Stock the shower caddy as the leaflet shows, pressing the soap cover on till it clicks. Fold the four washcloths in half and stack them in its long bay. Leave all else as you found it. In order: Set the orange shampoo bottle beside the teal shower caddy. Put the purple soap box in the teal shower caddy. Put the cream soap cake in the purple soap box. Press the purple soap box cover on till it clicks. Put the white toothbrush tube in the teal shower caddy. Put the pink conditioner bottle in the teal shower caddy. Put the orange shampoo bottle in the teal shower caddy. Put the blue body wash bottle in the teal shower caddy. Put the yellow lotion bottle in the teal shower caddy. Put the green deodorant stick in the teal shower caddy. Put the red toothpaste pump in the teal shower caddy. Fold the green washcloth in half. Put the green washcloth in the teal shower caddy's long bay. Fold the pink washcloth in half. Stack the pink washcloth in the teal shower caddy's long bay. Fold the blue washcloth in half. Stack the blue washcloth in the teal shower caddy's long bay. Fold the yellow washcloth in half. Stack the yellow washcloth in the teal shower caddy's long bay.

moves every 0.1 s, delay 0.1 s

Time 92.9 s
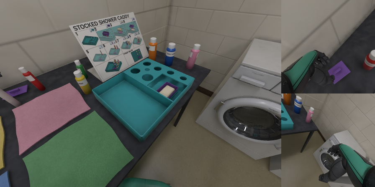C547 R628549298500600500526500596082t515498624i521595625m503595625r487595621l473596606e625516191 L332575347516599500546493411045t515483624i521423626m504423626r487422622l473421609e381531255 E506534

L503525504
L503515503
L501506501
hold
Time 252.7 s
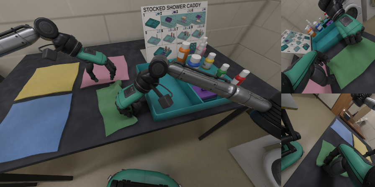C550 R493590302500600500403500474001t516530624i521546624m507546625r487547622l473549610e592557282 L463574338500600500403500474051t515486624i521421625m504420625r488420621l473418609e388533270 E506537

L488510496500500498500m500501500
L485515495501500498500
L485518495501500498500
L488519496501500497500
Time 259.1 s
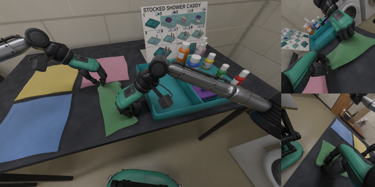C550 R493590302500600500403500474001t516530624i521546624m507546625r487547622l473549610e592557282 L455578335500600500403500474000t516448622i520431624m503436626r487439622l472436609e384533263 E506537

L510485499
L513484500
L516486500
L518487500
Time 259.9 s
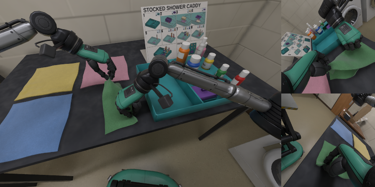C550 R493590302500600500403500474001t516530624i521546624m507546625r487547622l473549610e592557282 L470569335500600500403500474000t516448622i520431624m503436626r487439622l472436609e389532271 E506537

L522498502e509496513
L520499503
L517501503
L515504503
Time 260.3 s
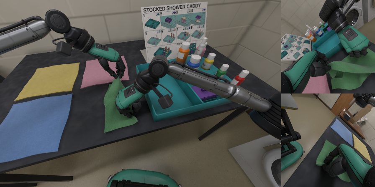C550 R493590302500600500403500474001t516530624i521546624m507546625r487547622l473549610e592557282 L478569336500600500403500474000t516448622i520431624m503436626r487439622l472436609e392531277 E506537

L512506503
L508506502
L504504501
L501501500
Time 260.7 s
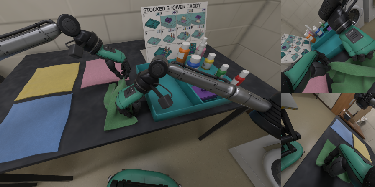C550 R493590302500600500403500474001t516530624i521546624m507546625r487547622l473549610e592557282 L482571337500600500403500474000t516448622i520431624m503436626r487439622l472436609e395532279 E506537

hold
hold
hold
hold
hold
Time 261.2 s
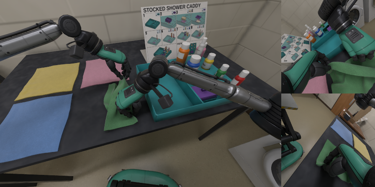C550 R493590302500600500403500474001t516530624i521546624m507546625r487547622l473549610e592557282 L482571337500600500403500474000t516448622i520431624m503436626r487439622l472436609e395532279 E506537

hold
L496500500
L491501501
L486503501
L483504501
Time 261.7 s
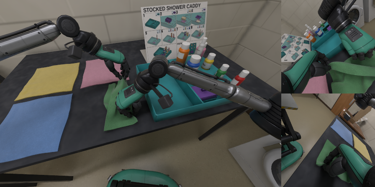C550 R493590302500600500403500474001t516530624i521546624m507546625r487547622l473549610e592557282 L479572337500600501403500474000t516448622i520431624m503436626r487439622l472436609e393532277 E506537

L481506501
L482508502
L483511502
L484513502
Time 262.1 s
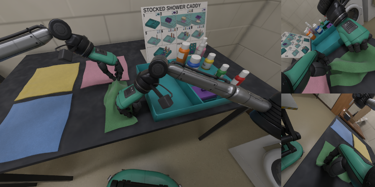C550 R493590302500600500403500474001t516530624i521546624m507546625r487547622l473549610e592557282 L472575338500600501403500474000t516448622i520431624m503436626r487439622l472436609e390534273 E506537

L486515502
L488515502
L491516502
L493516502
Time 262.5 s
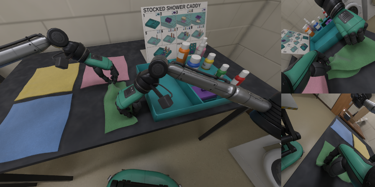C550 R493590302500600500403500474001t516530624i521546624m507546625r487547622l473549610e592557282 L466581339500600500403500474000t516448622i520431624m503436626r487439622l472436609e388535271 E506537

L495515501
L496513501
L498510501
L499509501e500500500
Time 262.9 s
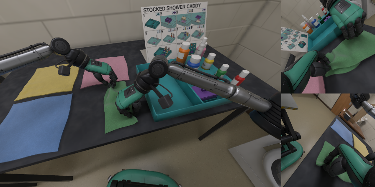C550 R493590302500600500403500474001t516530624i521546624m507546625r487547622l473549610e592557282 L464588339500600500403500474000t516448622i520431624m503436626r487439622l472436609e388537270 E506537

Le501498502
L500501500
hold
hold
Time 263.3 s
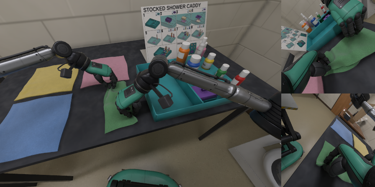C550 R493590302500600500403500474001t516530624i521546624m507546625r487547622l473549610e592557282 L464589339500600500403500474000t516448622i520431624m503436626r487439622l472436609e388536270 E506537

hold
Lt502482491i500510498m501509497r500498500l500499500
Lt500503499i500504499m501501498r500493500l500494500
Lt500519502i500497501m501492499r500491500l500490500
Lt499532502i500494501m501490499r500490500l501490500
Lt499533501i501493501m500489500r500492500l500492500
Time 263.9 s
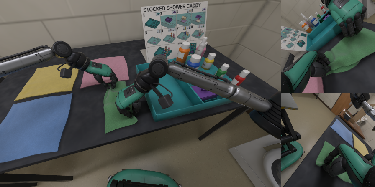C550 R493590302500600500403500474001t516530624i521546624m507546625r487547622l473549610e592557282 L464589339500600500403500474011t516457623i521431625m504433625r487431622l472429610e388536270 E506537

Lt499519500m500495500
Lt499506500
Li500499500m500501500
Lt500498500
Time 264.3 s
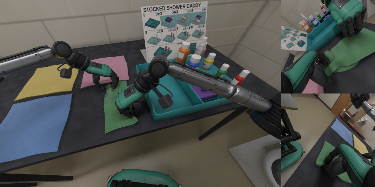C550 R493590302500600500403500474001t516530624i521546624m507546625r487547622l473549610e592557282 L464589339500600500403500474042t515482624i521426625m504425625r487425622l472423610e388536270 E506537

hold
Lt500499500
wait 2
L500494500
L501485500
L504479500
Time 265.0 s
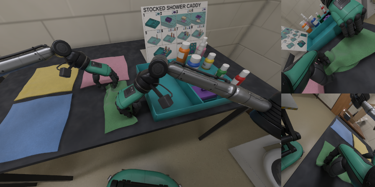C550 R493590302500600500403500474001t516530624i521546624m507546625r487547622l473549610e592557282 L464586339500600501403500474040t515481624i521425625m504426625r487425622l472423610e388536270 E506537

L508477500
L513479502
L518484503i500501500
L520489504
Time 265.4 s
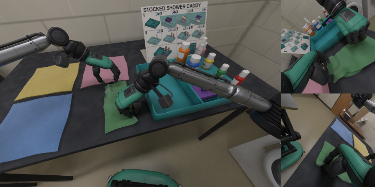C550 R493590302500600500403500474001t516530624i521546624m507546625r487547622l473549610e592557282 L469578340500600500403500474040t515481624i521425625m504426625r487425622l472423610e390534274 E506537

L520493504
L517497503
L514498502
L509499502
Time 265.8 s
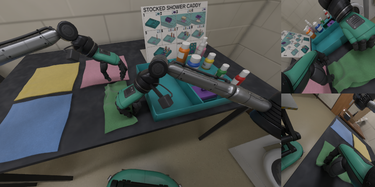C550 R493590302500600500403500474001t516530624i521546624m507546625r487547622l473549610e592557282 L476576342500600500403500474040t515481624i521426625m504426625r487425622l472423610e394534279 E506537

L505499501
hold
hold
L500500499t500501500i500499500m500499500
L504505500499500501500t500502500i500498500m500498500r500499500l500499500e503497503
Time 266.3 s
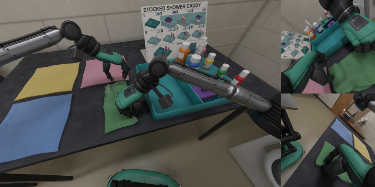C550 R493590302500600500403500474001t516530624i521546624m507546625r487547622l473549610e592557282 L478576342500600500403500474040t515481624i521426625m504426625r487425622l472423610e395534279 E506537

L508510502499500502500
L510513503500500502500t500501500
L510516502500500502500
L508516502499500502500
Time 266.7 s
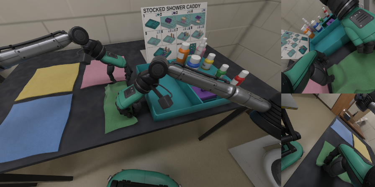C550 R493590302500600500403500474001t516530624i521546624m507546625r487547622l473549610e592557282 L481582343497600499403497474043t515482624i521424625m504424625r487424622l472422610e398535283 E506537

L505516501499500503500
L503515500
L501513500
L500511500
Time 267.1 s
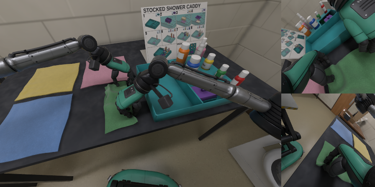C550 R493590302500600500403500474001t516530624i521546624m507546625r487547622l473549610e592557282 L483589343495600498403494474043t515482624i521424625m504424625r487424622l472422610e400537284 E506537

L500509500
L500507500
L500506500
hold
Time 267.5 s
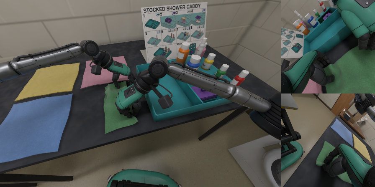C550 R493590302500600500403500474001t516530624i521546624m507546625r487547622l473549610e592557282 L483592344495600498403494475043t515482624i521424625m504424625r487424622l472422610e400538284 E506537

hold
hold
L500501500t500495500i500505500m500504500r500505500l500504500
hold
Lt500495500i500505500m500504500r500505500l500504500
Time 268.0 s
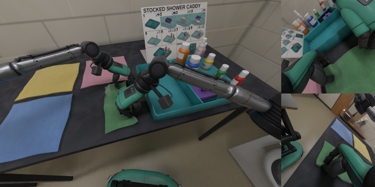C550 R493590302500600500403500474001t516530624i521546624m507546625r487547622l473549610e592557282 L483592344494600498403494475039t515481625i521428625m504427625r487428622l472425610e400538284 E506537

Lt500495500i500505500m500504500r500505500l500504500
Lt500494500i500505500m500504500r500505500l500505500
L501501500i500505500m500504500r500505500l500505500
L501501500500500500500t500493499i500505500m500504500r500505500l500505500
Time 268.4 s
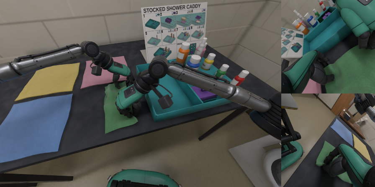C550 R493590302500600500403500474001t516530624i521546624m507546625r487547622l473549610e592557282 L482592344494600498404494474032t515479625i521433625m504431625r487433622l472430610e400538284 E506537

Lt500497499i500505500m500504500r500505500l500506500
Li500505500m500504500r500505500l500506500
Li500505500m500504500r500505500l500506500
Li500505500m500504500r500505500l500506500
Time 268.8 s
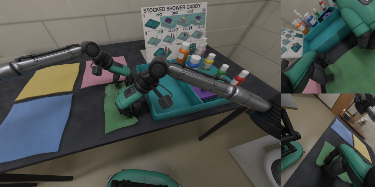C550 R493590302500600500403500474001t516530624i521546624m507546625r487547622l473549610e592557282 L483592344494600498404494474026t515479624i521439625m504436625r487439622l472437610e400538285 E506537

Lt500498500i500505500m500504500r500506500l500506500
Li500506500m500504500r500506500l501506500
Li500506500m500504500r500506500l501506500
Li500506500m500504500r500506500l500506500
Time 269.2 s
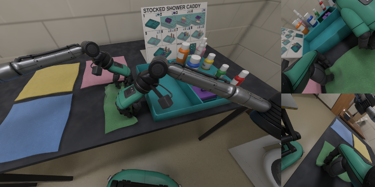C550 R493590302500600500403500474001t516530624i521546624m507546625r487547622l473549610e592557282 L483592344494600498404494474021t515479625i521445626m504441625r487446622l473445610e400538285 E506537

Li500506499m500505500r500506500l500506499
Li500507498m500505500r500506499
Lm500505500
Lm500505500l500501500
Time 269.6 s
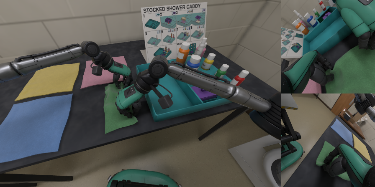C550 R493590302500600500403500474001t516530624i521546624m507546625r487547622l473549610e592557282 L483592344494600498404494474016t515479625i522451625m504446626r487452622l472450609e400538285 E506537

Lm500505500
L499501499m500506500
L497501499t500491499i499499500m500502499
L496501499t501479496i499506498m501504497
